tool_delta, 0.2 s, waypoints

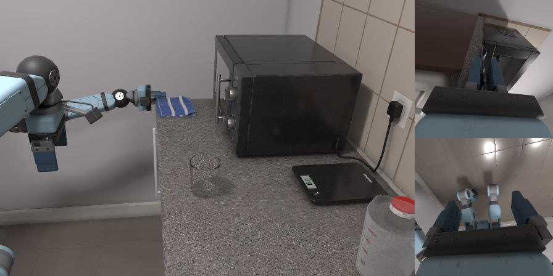R -317 432 701, 0 100 0, 14 0 -99, 94. L -161 616 1460, 99 0 14, 0 -100 0, 15. Camera 617, 2 48 88, 100 -3 0

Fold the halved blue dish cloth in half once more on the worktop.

R500500500 L500500500500500500497
